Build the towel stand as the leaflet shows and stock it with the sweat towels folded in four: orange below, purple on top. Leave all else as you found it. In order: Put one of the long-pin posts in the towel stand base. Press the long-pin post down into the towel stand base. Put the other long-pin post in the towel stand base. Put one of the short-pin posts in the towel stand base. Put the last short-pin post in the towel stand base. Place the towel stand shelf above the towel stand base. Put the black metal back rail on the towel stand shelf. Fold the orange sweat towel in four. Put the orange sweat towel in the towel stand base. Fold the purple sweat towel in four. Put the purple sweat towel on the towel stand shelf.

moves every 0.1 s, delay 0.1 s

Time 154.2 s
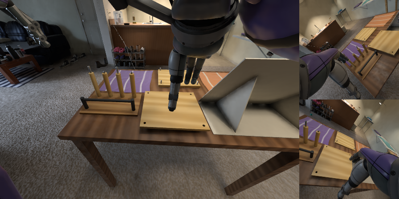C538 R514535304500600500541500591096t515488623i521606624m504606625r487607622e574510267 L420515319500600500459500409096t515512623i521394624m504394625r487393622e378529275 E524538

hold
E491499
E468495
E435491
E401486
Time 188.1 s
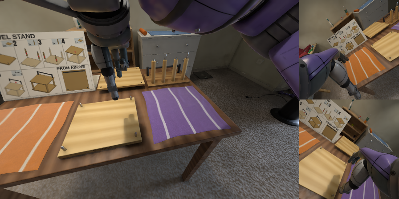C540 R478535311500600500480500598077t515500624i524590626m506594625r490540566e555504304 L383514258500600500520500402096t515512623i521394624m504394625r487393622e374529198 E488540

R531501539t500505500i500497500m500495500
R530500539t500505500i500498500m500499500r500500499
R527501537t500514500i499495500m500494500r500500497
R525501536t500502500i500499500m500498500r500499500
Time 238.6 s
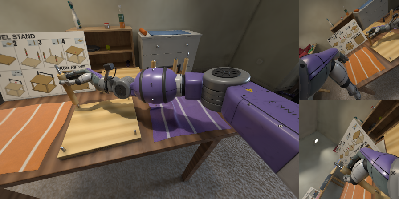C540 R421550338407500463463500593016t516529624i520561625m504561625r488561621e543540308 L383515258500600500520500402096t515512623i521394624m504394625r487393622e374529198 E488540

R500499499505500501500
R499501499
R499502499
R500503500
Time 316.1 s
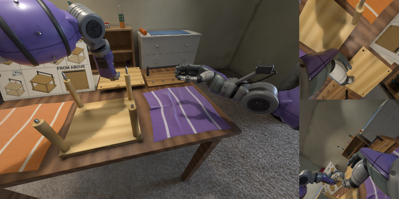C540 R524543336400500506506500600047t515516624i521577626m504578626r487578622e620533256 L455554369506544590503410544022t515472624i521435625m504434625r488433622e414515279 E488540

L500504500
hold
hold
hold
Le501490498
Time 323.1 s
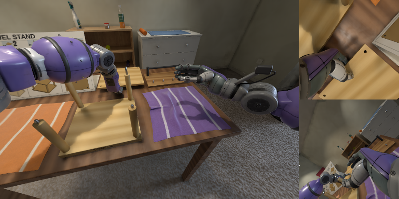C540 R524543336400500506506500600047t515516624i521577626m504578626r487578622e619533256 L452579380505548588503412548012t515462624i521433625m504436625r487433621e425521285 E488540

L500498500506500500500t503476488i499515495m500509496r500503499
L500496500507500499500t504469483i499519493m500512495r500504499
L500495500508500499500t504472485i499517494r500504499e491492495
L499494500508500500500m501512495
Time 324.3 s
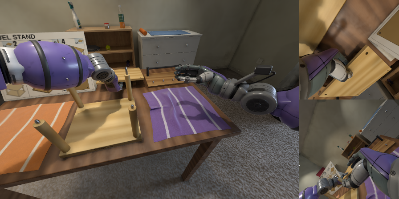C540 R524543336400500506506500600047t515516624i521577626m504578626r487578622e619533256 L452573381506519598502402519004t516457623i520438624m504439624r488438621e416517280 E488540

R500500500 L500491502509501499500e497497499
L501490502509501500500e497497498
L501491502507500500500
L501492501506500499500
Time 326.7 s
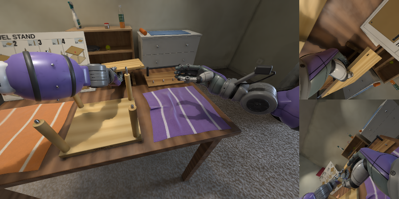C540 R524543336400500506506500600047t515516624i521577626m504578626r487578622e620533256 L453561383506485599500401485005t516458623i520438624m504439624r488441621e410520277 E488540

L500494500503500501500
L500489500504500502500
L500484500505500502500
L501482500506501503500
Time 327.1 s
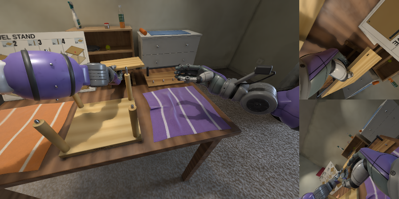C540 R524543336400500506506500600047t515516624i521577626m504578626r487578622e620533256 L453558383507482598501402482005t516458623i520438624m504439624r488441620e410520277 E488540

L501480500507501504500
L501480499506500504500t500469483i500514496m501508498r500503499
L501479497505500502500
L501478496504500501500
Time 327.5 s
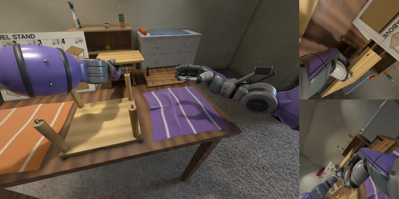C540 R524543336400500506506500600047t515516624i521577626m504578626r487578622e619533256 L454548383508475597506403475005t516458623i520438624m504439625r488441621e409516276 E488540

L501478494503500501500
L501477492503500501500
L501477491503500501500e497484493
L501477490503500501500e498483493
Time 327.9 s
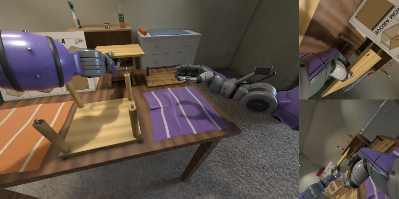C540 R524543336400500506506500600047t515516624i521577626m504578626r487578622e620533256 L454540380509473596508404473005t516458623i520438624m504438625r488441621e408513274 E488540

L502480490503500501500e497487493
L502484491t499470483r501504498e497493495
L502486493e497495496
L502491495e498497497
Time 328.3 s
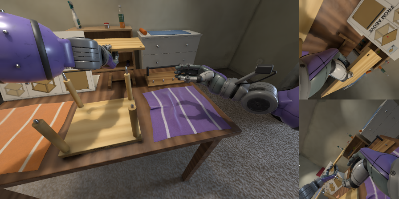C540 R524543336400500506506500600047t515516624i521577626m504578626r487578622e620533256 L455532376509471595509405471005t515458623i520438624m504439625r488441620e407506271 E488540

L501495498e499499499
Le499501500
hold
hold
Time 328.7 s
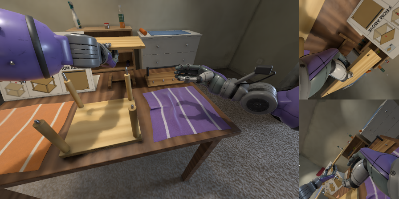C540 R524543336400500506506500600047t515516624i521577626m504578626r487578622e620533256 L455531375509471595509405471005t515458623i520438624m504438625r488441620e406506271 E488540

hold
hold
B496500500
B487500500
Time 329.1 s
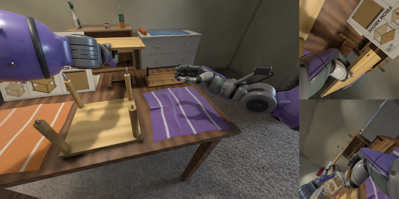C540 R524544336400500506506501600047t515516624i521577626m504578626r487578622e620533256 L455532375509472595508405471005t515458623i520438624m504438625r488441620e406506270 E488540

B473500500
B459500500
B448501500
B442501499
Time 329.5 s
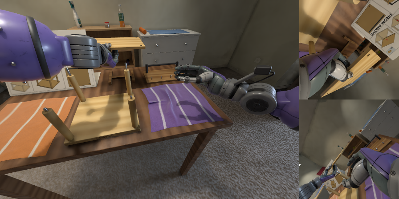C540 R523544336400500506506500600047t515516624i521577626m504578626r487578622e619533259 L455532375509471595509405471005t515458623i520438624m504438625r488441620e406506273 E488540

B437500499
B438500500
B443500500
B451500500
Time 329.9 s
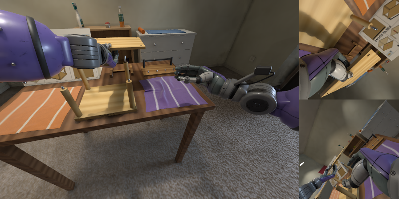C540 R523543336400500506506500600047t515516624i521577626m504578626r487578622e619533260 L455531375509471595509405470005t515458623i520438624m504438625r488441620e406506274 E488540

B462500500
B475500500
B489500499
hold
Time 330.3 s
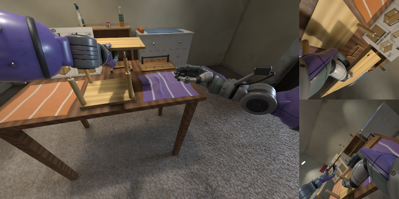C540 R524543336400500506506500600047t515516624i521577626m504578626r487578622e619533258 L455531375509471595509405470005t515458623i520438624m504438625r488441620e406506272 E488540

hold
hold
hold
hold
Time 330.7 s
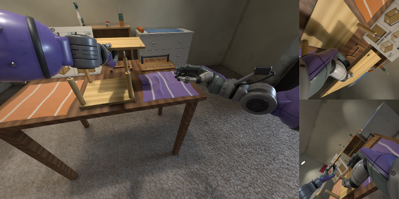C540 R524544336400500506506500600047t515516624i521577626m504578626r487578622e619533256 L455532375509471595509405471005t515458623i520438624m504438625r488441620e406506271 E488540

hold
L498499496
L496499491
L493500486
L492500483502499499500
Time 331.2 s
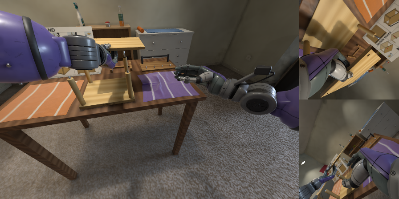C540 R524544336400500506506500600047t515516624i521577626m504578626r487578622e619533256 L454532373509471595509405471005t515458623i520438624m504438625r488441620e405506270 E488540

L492500482
L492500482
L492502483e487507490
L492503484502499500500e486512491
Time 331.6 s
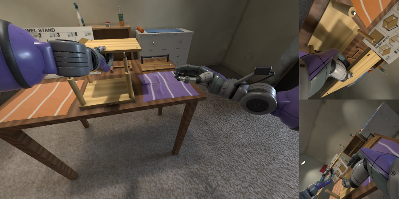C540 R524544336400500506506500600047t515516624i521577626m504578626r487578622e619533256 L451532366508471595508405470005t515458623i520438624m504438625r488441620e399506265 E488540

L492504484e487512491
L492504484e488509490
L492504485
L492505485502499499500
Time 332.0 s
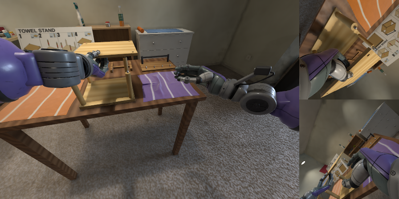C540 R524544336400500506506500600047t515516624i521577626m504578626r487578622e619533256 L447535359507470595508405470005t515458623i520438624m504438625r488441620e394510261 E488540

L492507485
L493507485
L493506487
L494506489
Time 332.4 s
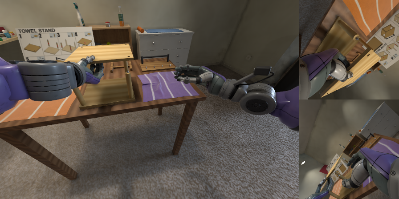C540 R524544336400500506506500600047t515516624i521577626m504578626r487578622e619533256 L444537352506470595508405469005t515458623i520438624m504438625r488441620e389513256 E488540

L496504493
L497503495
hold
hold
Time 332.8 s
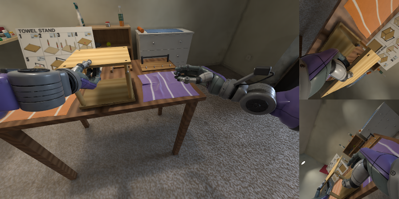C540 R523544336400500506506500600047t515516624i521577626m504578626r487578622e619533256 L442540349506470595508405469005t515458623i520438624m504438625r488441620e387515253 E488540

hold
hold
L500499499501499501500
L501500498
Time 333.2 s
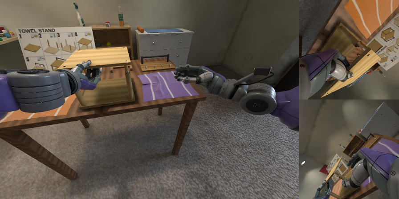C540 R524544336400500506506500600047t515516624i521577626m504578626r487578622e619533256 L442540349506470595508405469005t515458623i520438624m504438625r488441620e387515253 E488540

hold
L501501498501499501500
L501501499t498470483i501513496m500508497r500504498
L501502499
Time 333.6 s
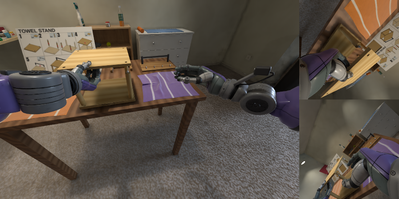C540 R524544336400500506506500600047t515516624i521577626m504578626r487578622e619533256 L442541348505470595510405470005t515458623i521438624m504438625r488441620e387515254 E488540

L500502500
L500502500
L500502500
L500502500
